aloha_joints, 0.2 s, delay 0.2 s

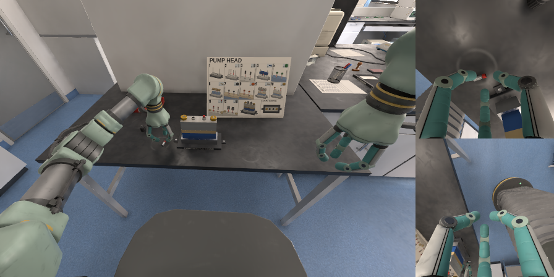R joints 111 62 -81 128 -114 133 60, 345 -290 1040, 0 0 -100, -77 64 0, 21, tips 0 -18 147, 16 10 146, -16 9 147. L joints 68 30 -53 79 120 -142 -85, 579 229 855, -1 0 -100, 100 2 -1, 37, tips 0 26 146, 23 -13 146, -23 -13 147. Torso joints 295. Base. Head 3 45. Camera 107 4 1332, 70 4 -71, 5 -100 0
[1.186, 0.518, -0.932, 1.384, 2.103, -2.471, -1.476, 0.26, 0.000, 0.026, 0.146, 0.023, -0.013, 0.146, -0.023, -0.013, 0.147, 1.933, 1.090, -1.413, 2.227, -1.997, 2.325, 1.050, 0.15, 0.000, -0.018, 0.147, 0.016, 0.010, 0.146, -0.016, 0.009, 0.147, 0.295, 0.000, 0.000, 0.000, 0.053, 0.786]

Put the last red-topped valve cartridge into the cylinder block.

[1.177, 0.514, -0.916, 1.389, 2.091, -2.479, -1.636, 0.26, 0.000, 0.026, 0.146, 0.023, -0.013, 0.146, -0.023, -0.013, 0.147, 1.931, 1.091, -1.413, 2.228, -1.997, 2.324, 1.051, 0.15, 0.000, -0.018, 0.147, 0.016, 0.010, 0.146, -0.016, 0.008, 0.146, 0.295, 0.000, 0.000, 0.000, 0.053, 0.786]
